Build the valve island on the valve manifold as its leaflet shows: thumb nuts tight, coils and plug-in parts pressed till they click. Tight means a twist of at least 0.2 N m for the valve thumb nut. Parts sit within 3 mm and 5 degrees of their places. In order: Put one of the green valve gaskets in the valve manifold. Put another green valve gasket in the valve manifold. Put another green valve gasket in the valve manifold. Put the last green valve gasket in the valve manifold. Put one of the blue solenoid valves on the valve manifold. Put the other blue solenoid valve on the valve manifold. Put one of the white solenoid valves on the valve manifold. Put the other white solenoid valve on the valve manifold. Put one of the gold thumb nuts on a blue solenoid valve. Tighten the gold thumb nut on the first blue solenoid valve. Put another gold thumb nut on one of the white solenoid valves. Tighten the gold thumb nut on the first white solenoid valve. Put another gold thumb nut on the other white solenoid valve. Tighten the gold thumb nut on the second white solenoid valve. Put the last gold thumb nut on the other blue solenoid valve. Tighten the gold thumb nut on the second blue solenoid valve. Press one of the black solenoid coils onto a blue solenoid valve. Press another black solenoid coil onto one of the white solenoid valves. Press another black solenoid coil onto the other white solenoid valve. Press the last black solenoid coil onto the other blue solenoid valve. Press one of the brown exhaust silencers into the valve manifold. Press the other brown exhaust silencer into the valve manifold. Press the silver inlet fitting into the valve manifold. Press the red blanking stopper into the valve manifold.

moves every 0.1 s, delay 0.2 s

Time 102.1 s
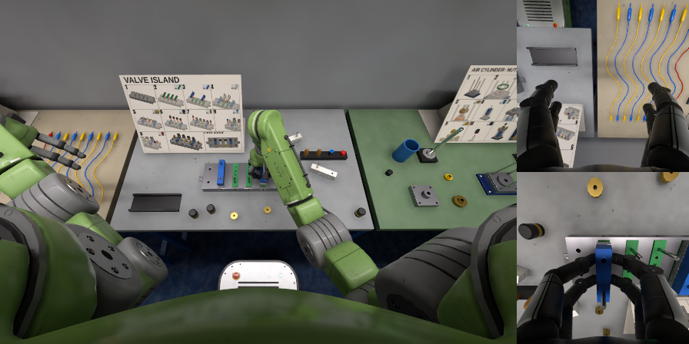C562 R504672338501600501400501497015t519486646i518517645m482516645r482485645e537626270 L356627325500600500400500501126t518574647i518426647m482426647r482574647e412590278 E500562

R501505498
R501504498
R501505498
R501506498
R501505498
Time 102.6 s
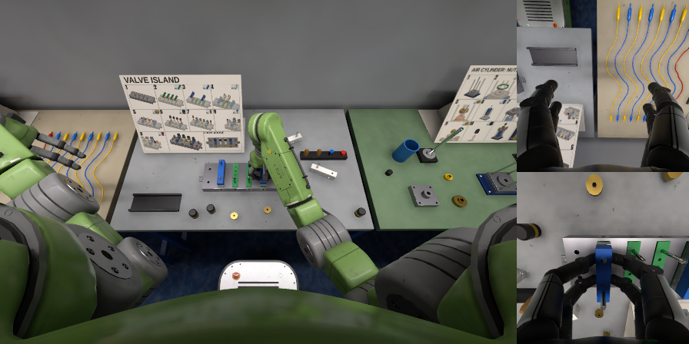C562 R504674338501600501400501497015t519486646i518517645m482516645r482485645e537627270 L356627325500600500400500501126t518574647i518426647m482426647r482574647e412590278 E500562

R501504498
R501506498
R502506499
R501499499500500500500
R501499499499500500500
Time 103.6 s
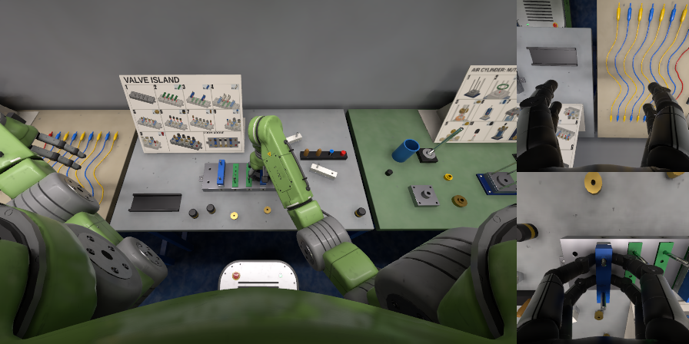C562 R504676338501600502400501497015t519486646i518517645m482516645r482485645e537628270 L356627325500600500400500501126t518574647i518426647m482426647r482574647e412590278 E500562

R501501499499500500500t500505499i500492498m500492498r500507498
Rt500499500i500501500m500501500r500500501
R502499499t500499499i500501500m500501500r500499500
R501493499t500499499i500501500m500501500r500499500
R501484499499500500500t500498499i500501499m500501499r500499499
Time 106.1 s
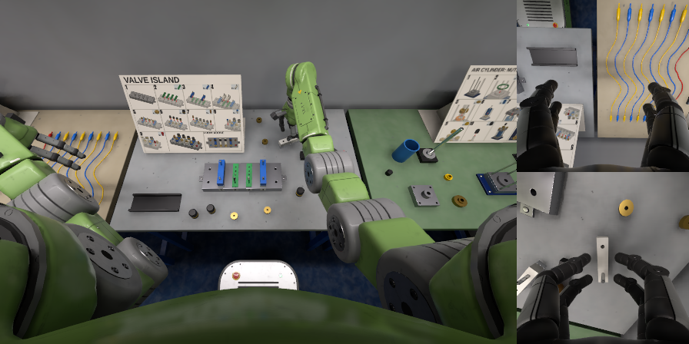C562 R531672384501600499459502591034t519476647i518525647m482524646r482475646e541614308 L355627325500600500400500501126t518574647i518426647m482426647r482574647e412590277 E500562

hold
R502505499501501500500
R503511499
R503518499
R502522499
R502521498
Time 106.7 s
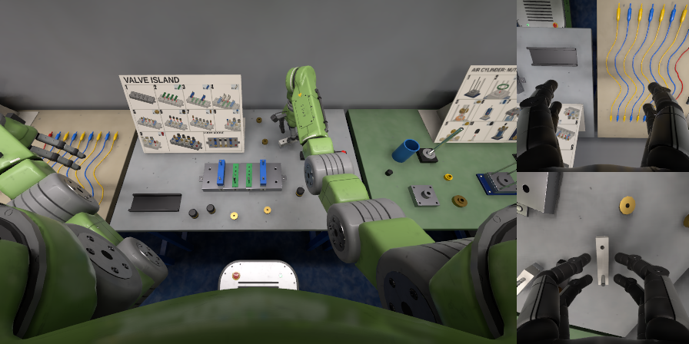C562 R532675384502600499460501592034t519476647i518525647m482524646r482475646e541615307 L355626325500600500400500501126t518574647i518426647m482426647r482574647e412590277 E500562

R502516499
R501509499
R501505498
R501502498
hold
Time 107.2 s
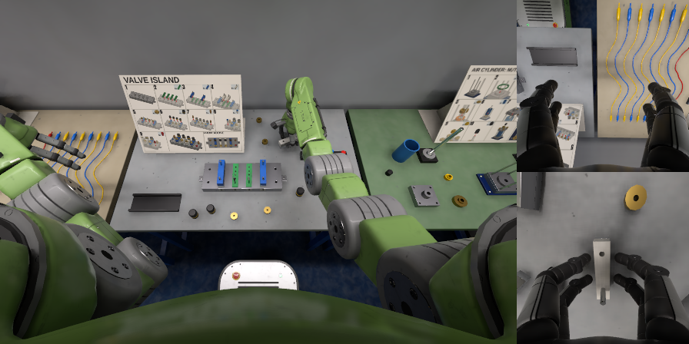C562 R532684384502600499460501592034t519476647i518525647m482524646r482475646e541616307 L355627325500600500400500501126t518574647i518426647m482426647r482574647e412590277 E500562

hold
Rt500505500i500495500m500495500r500504501
hold
Rt500505500i500494500m500495500r500505500
Rt500505500i500494500m500495500r500506500
Rt500505500i500494500m500495500r500506500
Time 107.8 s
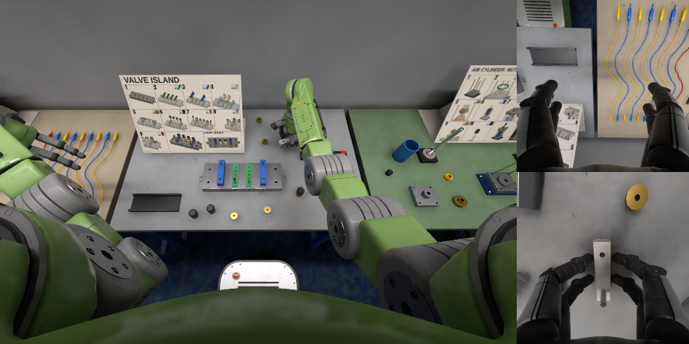C562 R532685384501600499460501592025t519480647i518521647m482520646r482478647e541616307 L355627325500600500400500501126t518574647i518426647m482426647r482574647e412590277 E500562

Rt499500500i500494500m500495500r500505500
Rt500506498i500491497m500492497r500508497
Rt500518492i500475488m500475489r500525488
Rt500529484i500462476m500462477r500539476
Rt500532481i500458471m500458472r500543471
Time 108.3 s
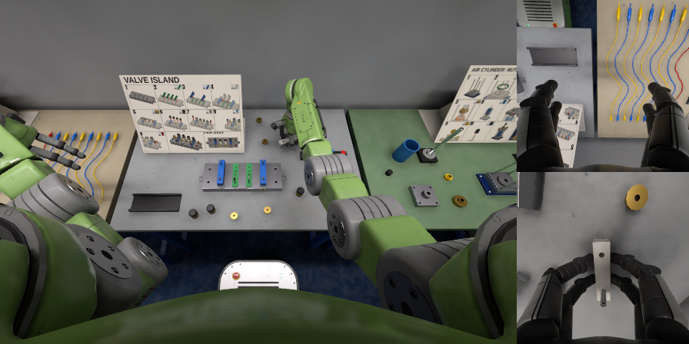C562 R532685384501600499460501592018t518483647i518516647m482517647r482483647e541616307 L355627325500600500400500501126t518574647i518426647m482426647r482574647e412590277 E500562

Rt500531482i500458472r500542472
R500499499500501500500t500530483r500541473
R500495499
R501488498501500501500
R499477496501498501500
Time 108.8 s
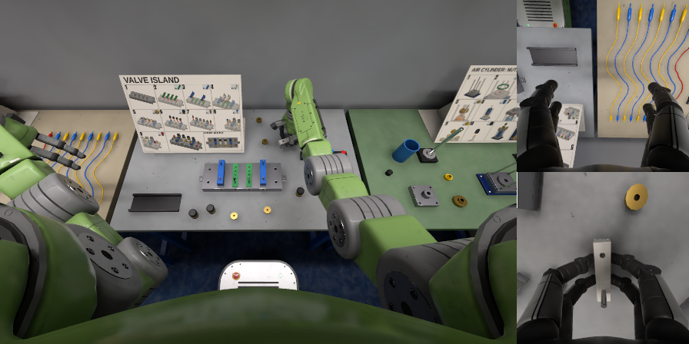C562 R532685384501600499461501592015t518485646i518516646m482516646r482485646e541616307 L355626325500600500400500501126t518574647i518426647m482426647r482574647e411590277 E500562

R494466493500496500500
R486462488500492500500
R479464482500486500500
R469470474499481500500
R460477468499476499500
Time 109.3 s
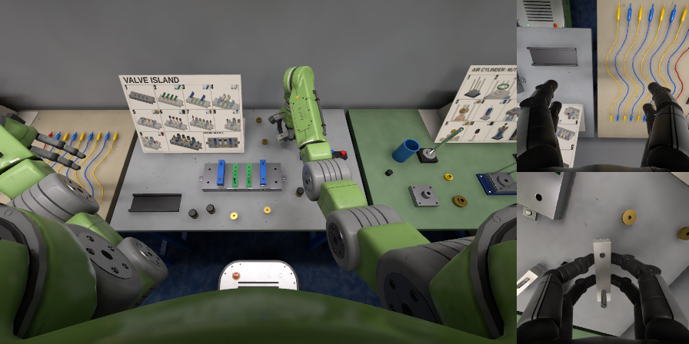C562 R527670380501600501452500588015t518485646i518516646m482516646r482485646e540617304 L355626325500600500400500501126t518574647i518426647m482426647r482574647e411590277 E500562

R454484463499472499500
R451489460499470500500
R450494459499469500500
R451498459499469500500
R454500461499470500500
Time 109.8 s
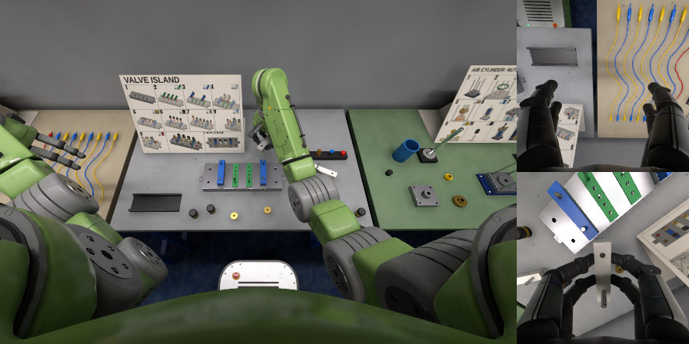C562 R504661362501600501416500555015t518485646i518516646m482516646r482485646e532619293 L356627325500600500400500501126t518574647i518426647m482426647r482574647e412590277 E500562

R459499464499473500500
R465499469499478500500e488496486 Le499501501
R473501475500483501500
R482502483500488501500
R492504492
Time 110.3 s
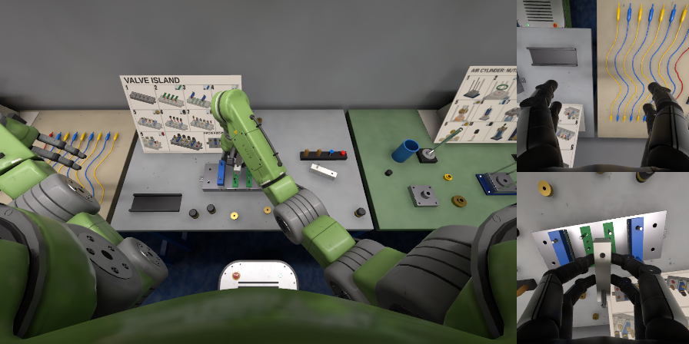C562 R481662344501600501400501509015t518485646i518516646m482516646r482485646e524621283 L356627325500600500400500501126t518574647i518426647m482426647r482574647e412591278 E500562

R497503497500498500500
R500503498
hold
R501500499500500501500
hold
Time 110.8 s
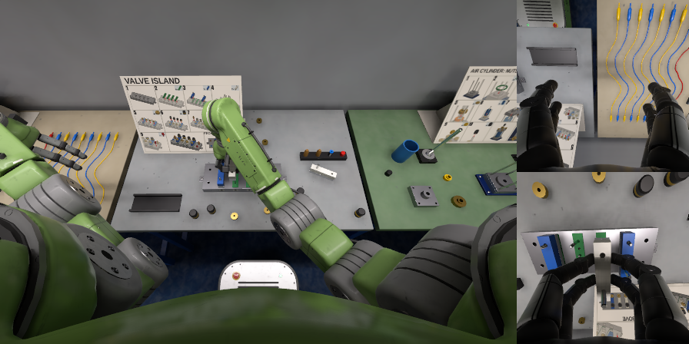C562 R477664341501600502400501500015t518485646i518516646m482516646r482485646e522621280 L356628325500600500400500501126t518574647i518426647m482426647r482574647e412591278 E500562

hold
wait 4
R502499498
R503499498499499499500
R504500498
R503502499
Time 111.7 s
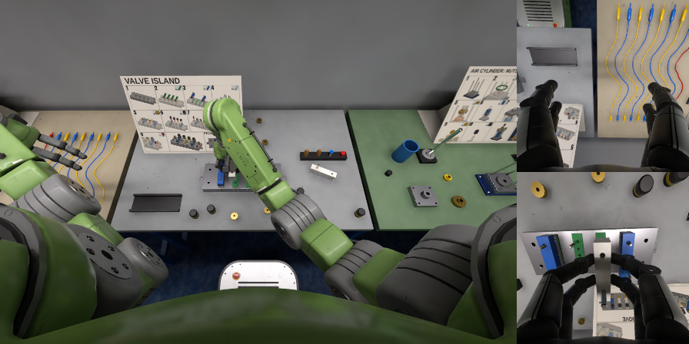C562 R477664341500600501400500500015t518485646i518516646m482516646r482485646e522622280 L356628325500600500400500501126t518574647i518426647m482426647r482574647e412591278 E500562

R502503499
R501503499
R501504498
R501504498
R501504499
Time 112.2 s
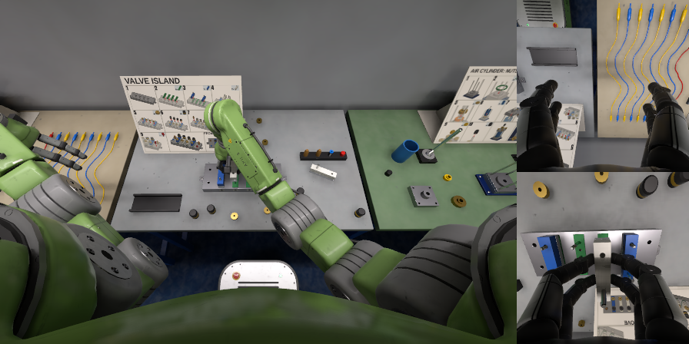C562 R478666340501600500400501500015t518485646i518516646m482516646r482485646e522622280 L356627325500600500400500501126t518574647i518426647m482426647r482574647e412591278 E500562

R501504499
R501504499
R501504499
R501504499
R501504499
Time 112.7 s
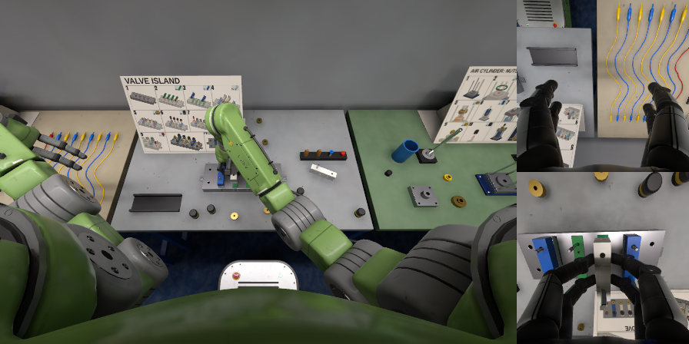C562 R478669340501600500400501500015t518485646i518516646m482516646r482485646e523624280 L356627325500600500400500501126t518574647i518426647m482426647r482574647e412591278 E500562

R501504499
R501504499
R501504499
R501504499
R501504499
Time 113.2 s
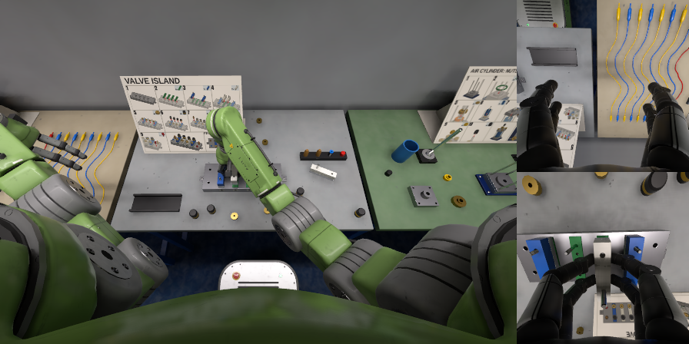C562 R478672340501600500400501500015t518485646i518516646m482516646r482485646e523625280 L356627325500600500400500501126t518574647i518426647m482426647r482574647e412591278 E500562

R501504499
R501504499
R501504499
R501504499
R501504499
